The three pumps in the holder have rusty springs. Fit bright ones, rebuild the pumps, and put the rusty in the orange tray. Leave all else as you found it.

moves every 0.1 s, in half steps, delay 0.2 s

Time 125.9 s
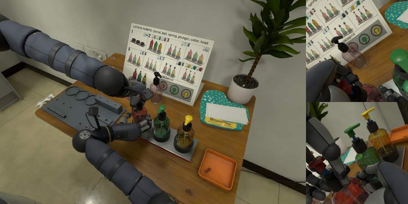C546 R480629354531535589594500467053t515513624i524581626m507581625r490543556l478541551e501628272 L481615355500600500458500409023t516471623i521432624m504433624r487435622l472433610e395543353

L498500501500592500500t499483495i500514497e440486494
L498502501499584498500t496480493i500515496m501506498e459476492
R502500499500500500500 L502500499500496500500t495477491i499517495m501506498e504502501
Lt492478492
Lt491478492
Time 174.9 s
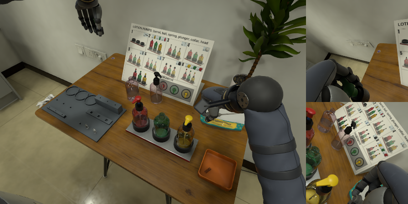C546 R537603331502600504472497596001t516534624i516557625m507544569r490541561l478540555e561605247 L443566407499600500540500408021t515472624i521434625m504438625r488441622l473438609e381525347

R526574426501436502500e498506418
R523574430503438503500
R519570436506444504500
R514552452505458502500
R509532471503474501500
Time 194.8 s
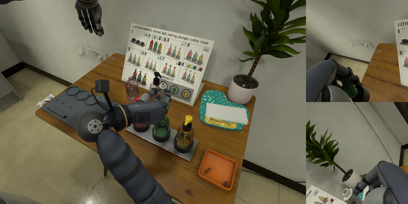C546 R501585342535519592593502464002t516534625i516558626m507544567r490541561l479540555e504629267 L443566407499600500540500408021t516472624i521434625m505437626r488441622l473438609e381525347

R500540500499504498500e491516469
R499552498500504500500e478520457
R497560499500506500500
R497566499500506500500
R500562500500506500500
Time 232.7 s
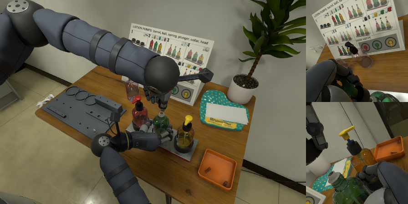C546 R501628343546534582587500451053t516512624i524580625m506581625r490541557l478541551e499635253 L501599343503600500510500400021t516472625i521434625m504437626r488441622l473438609e428535343

L494530500501500480500
L496522499503500484500
L497514499500500489500
L498510501
L500508500
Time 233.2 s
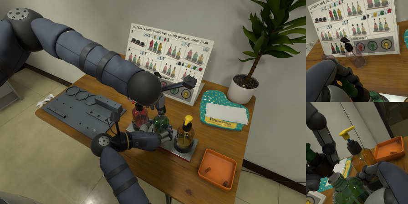C546 R501628343546534582587500451053t515512624i524580625m506581625r490542556l478541551e499635253 L500606343519598502510500400021t516472625i521434625m504437626r488441622l473438609e421540347

L500506500
L500504500502500499500
L496502499
L495502498
L496500499498498507500
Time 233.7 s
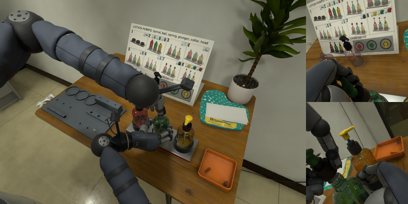C546 R501628343546534582587500451053t515512624i524580625m506580625r490542556l478541551e499635253 L500608343521598502509500400021t516472625i521434625m504437626r488441622l473438609e421542347

L498500501498500513500
L504500501498500518500
L508502499497500520500
L511502500499500520500
L509502501499500520500
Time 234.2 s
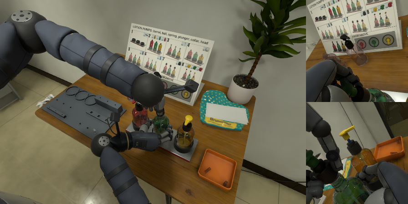C546 R501628343546534582587500451053t515512624i524580625m507580625r490542556l478541551e499635253 L499608343511599501510500401021t516472625i521434625m504437626r488441622l473438609e423541346

L507504502e521514492
L503506501e505524502
L498508501e499522504
L496506501e496522506
L499504498e496524506
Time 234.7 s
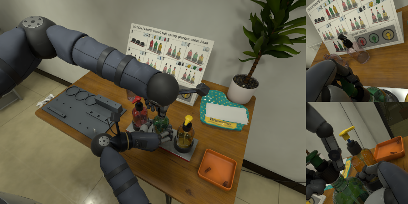C546 R501628343546535582587500451053t515512624i524580625m507580625r490542556l478541551e499635253 L501609343500600500510500401021t516472625i521434625m504437626r488441622l473438609e429544344

L501502497e501518502
L502504499e504508499
L503504501e504506499
L501502502
L498504501
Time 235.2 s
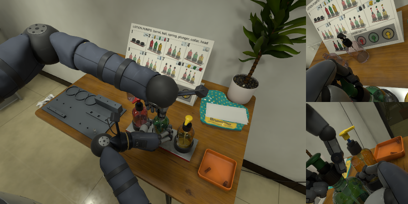C546 R501628343546534582587500451053t515512624i524580625m507580625r490542556l478541551e499635253 L501610343500600500510500401021t516472625i521434625m504437626r488441622l473438609e428548345

L497506499
L499508498500498500500
L499510498500490500500e509520497
L502510499500482500500e515536495
Re499496498 L502508499501474502500e519534493
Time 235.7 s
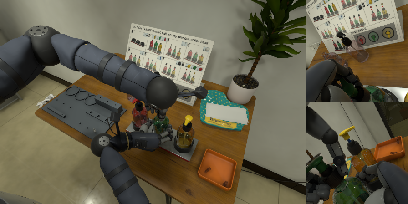C546 R501628343546535582587500451053t515512624i524580625m507580625r490542556l478541551e499635253 L501612343500600500511500401021t516472625i521434625m504437626r488441622l473438609e428549345

L500506500501470502500
R499500498 L499504498500470500500t502479493m500504498
Rt504535492r500501499l500501500 L501504497500472500500
L500504500500482500500t505477492i499517494m500505498
Lt507474490i499519493m500506498
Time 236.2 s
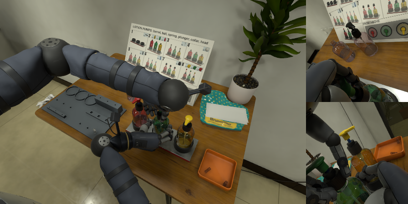C546 R501628343545534582587500451053t514512624i524579625m507580625r490542556l478541551e499635253 L501613343500600500535500406021t513471624i521434625m504437626r488441622l473438609e433556343

Lt509473490i499520493
Li499519493
hold
hold
L500502500500506500500
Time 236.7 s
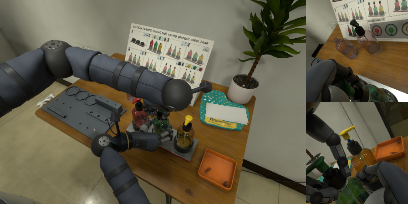C546 R501628343545535582587500452053t515512624i524579625m507580625r490543556l478542551e499635253 L501614343500600500540500408020t512471624i521435625m504437626r488441622l473438609e435557342

L500502500500538500500t510473490
L499504503498574501500e448476527
L497504503498592501500
L497504503499598498500
L501504502499598498500t502472490i499520493e415490531
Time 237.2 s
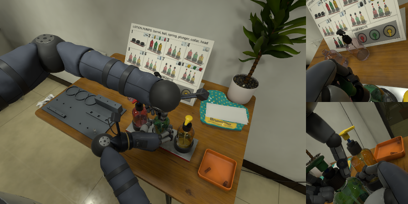C546 R501629343546535582587500451053t516512624i524580625m507580625r490543556l478542551e499635253 L501614343499600500506500400020t518471624i521434625m504439625r488441622l473438609e430554345

Re500500500 L501504502500598500500
L500504500500598500500e418492519
L500504500497596499500
L501504502497592499500t501472489m501503499
L500504500499588498500e459490504
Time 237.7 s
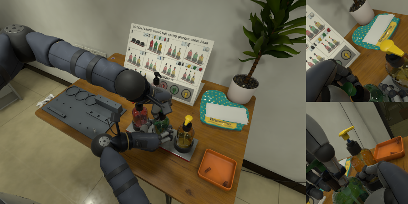C546 R501629342546535582587500451053t516512624i524580625m507580625r490543556l478542551e499635253 L501614344499600500427500432020t518471624i519434625m504439625r488441622l473438609e409551352

L500504500499582498500
L502504499500576500500t500473490
L501504502500572500500
L501504502499572498500e503556501
L502504499497574499500e514580497
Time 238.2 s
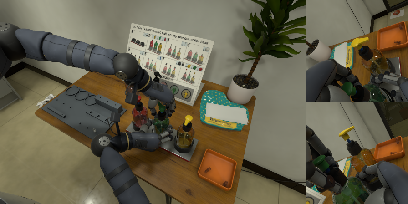C546 R501629342546535582587500451053t516512624i524580625m507580625r490543556l478542551e499635253 L501614344499600501400499500020t518471624i519434625m504439625r488441622l473438609e399550353

Rt502536491i499483497m499481495 L501504497498562501500t499484495i501512497m500502499
L499504498500536500500t500499500i500501500m500501500
L499502498500512500500t500501500i499499500m500499500r500498500l500498500
L499502496500496500500t501502500i499497500m500497500r500497500l500497500
L499504496500478500500t500503500i500496500m500496500r500495500l500495500
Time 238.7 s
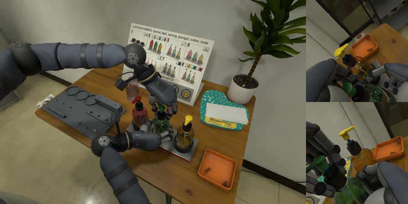C546 R501628343546535582587500451053t515512624i524580625m506580625r490543556l478542551e499635253 L502614344500600500412500547022t517473625i520433625m504438625r488441622l473438609e403563353

L499502496500452500500t500506500i500493500m500490500r500490500l500490500
L499498498500432500500t499515499i501486500m500484500r500484500l499484500
L499496498500426500500t498512500i501490500l500486500
L499498498500424500500t498507500i501496500r500490500l500490500e494480502
L500500500500422500500t499501500
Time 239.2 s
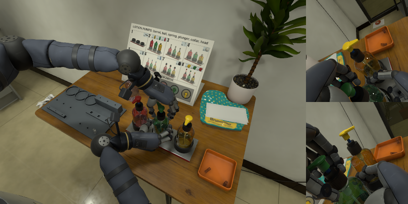C546 R501628343546534582587500451053t515512624i524580625m506580625r490543556l478542551e499635253 L501614344500600500401499510046t517484624i520421625m504424625r488426622l472423610e399559354

L500500500500416500500
L502498499500410500500
L502498499500404500500
L502498499500400500500e576498487
L502500499501398502500
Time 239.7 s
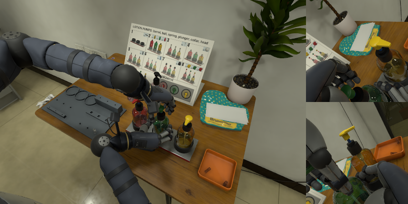C546 R501628343546534582587500451053t515512624i524579625m506580625r490543556l478542551e499636253 L501614344500600500421500439053t515487624i521420625m504420625r488419622l472417610e403556353

L500500500501400502500t500497500i500502500m500503500r500503500l500501500
L499502498501424502500t500488500i500511500m500511500r500511500l500509500
L499500498501456502500t500487500i500512500m500512500r500512500l500510500
Lt500489500i500512500m500512500r500513500l500510499
L498500501501498502500t500490500i500511500m500511500r500511500l500510500
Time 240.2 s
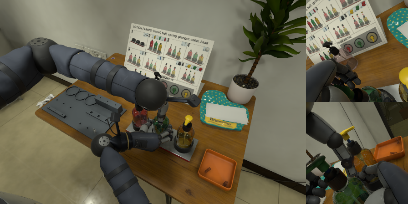C546 R501628342546534582587500451053t515512624i524579625m506580625r490543556l478542551e499635253 L502614344501600500489500401039t515480624i521426626m504427625r488426622l472422610e422558348

Lt500503500i500506500m500505500r500506500l500510500
Lt500498499i500502499m500501499r500505500
Lt501484495i500507497m500502498l500505500
Lt502471491i500512496m500504498
L500500500500504500500t503468489i500515495m500507498
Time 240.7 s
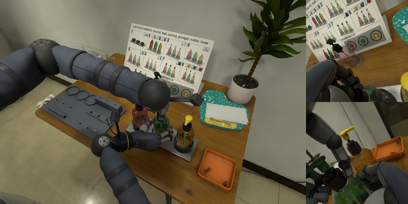C546 R501628342546534582587500451053t515512624i524579625m506580625r490543556l478542551e499635253 L501614344500600500492500400025t516476624i521436625m504436625r488439622l472436609e424559347

L500500500500536500500t502471489i499516494m500508497e471484513
L500500500498576501500t502471489i499519493m501510496r500502500l500502500
L496500501498600501500t502472489
L496500501499608498500e408494523
L498500501499608498500
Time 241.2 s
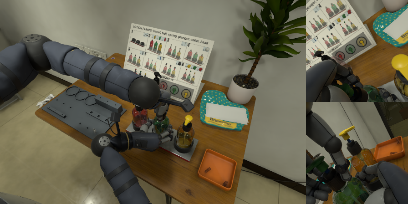C546 R501628343546535582587500451053t515512624i524579625m506580625r490543556l478542551e499636254 L502614343499600500457499410021t516471624i522435625m504436625r488441622l472439610e418557350

Re497498499 L500500500499604498500e435490509
Re498502501 L500500500499594498500e457486505
L499500503499582498500
L501500502497576499500
L501500502497576499500
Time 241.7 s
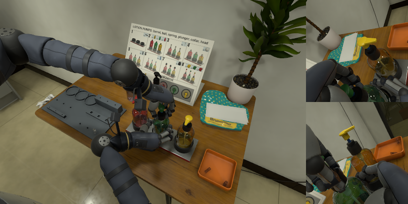C546 R501628343546535582587500451053t515512624i524579625m506580625r490543556l478542551e499635253 L501614343499600501402499479021t516471624i522435625m504436625r488442622l472440609e400554353

L501500502499576498500e512550498
L500500500499578498500e525570493
L500500500500588500500
L500500500498598501500
L502500499498604501500
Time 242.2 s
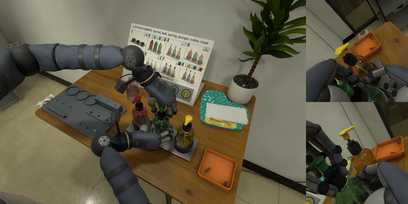C546 R501628343546535582587500451053t515512624i524579625m506580625r490543556l478542551e499635253 L501614344500600500412499547021t516471624i522435625m504436625r488442622l472440609e402564353

L502500499498602501500t501477492i498516495m500508497
L502500499500570500500t500491498i499506499m500503499
L500500500500532500500t500501500i500499500m500499500r500499500l500499500
L498500501500504500500t500502500i501498500m500498500r500498500l500498500
L498500501500488500500t499503500i501497500m500497500r500496500l500496500
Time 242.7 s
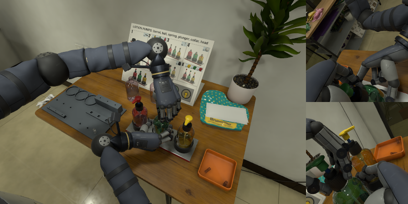C546 R501628343546535582587500451053t515512624i524580625m506580625r490543556l478542551e499635253 L502614343500600500469500595023t517472624i522434626m504435625r488442622l472440609e422568347

L500500500500458500500t499504500i500497500m500496500r500495500l500495500e457502516
L500500500500428500500t499510500i499490499m500490500r500485500l499484500
L498500501500412500500t499512500i499489499m500488500r500480500l500482500
L497498499500408500500e418486519
L499498498500410500500r500492499l501493499
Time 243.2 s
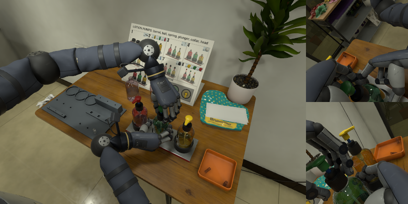C546 R501628343546535582587500451053t515512624i524579625m506580625r490543556l478542551e499635253 L501614344499600500438499578039t516480624i522426625m504427626r487431622l471428610e415569350

L501498497499414498500
L501498497499418498500
L499500498499420498500e480484503
Ri497482497m500481495 L499500498500418500500e493522498
L501500497500414500500
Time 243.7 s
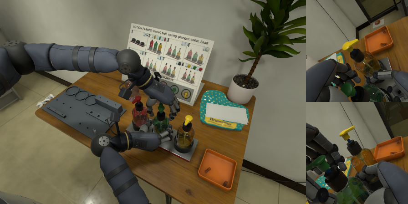C546 R501628343546534582587500451053t515512624i524579625m506580625r490543556l478542551e499635253 L501614344499600500401499510052t515487624i522420625m504420625r487419621l472417609e399562353

L503498501500422500500t500492501i499508501m500508500r500507500l500509500
L503498501502448499500t500487501i499512501m500512500r500512500l500513500
L500500500500476500500t500488500i500512500m500512500r500512500l500513500
Lt500488500i500513500m500513500r500512500l500512500
L500500500500502500500t500496500i500507500m500506500r500510500l500505500
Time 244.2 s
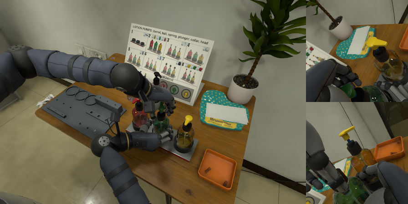C546 R501628342546534582587500451053t515512624i523579625m506580625r490543556l478542551e499635253 L502614343500600500413500451034t515478625i521429626m504429626r487427621l472428609e401565353

Lt500502500m500506500r500505500l500505500
Lt501488497i500506498m500501499r500505500l500504500
Lt502475492i500511496m500504497
Lt503466487i499516494m500506496
L500500500500516500500t503469488
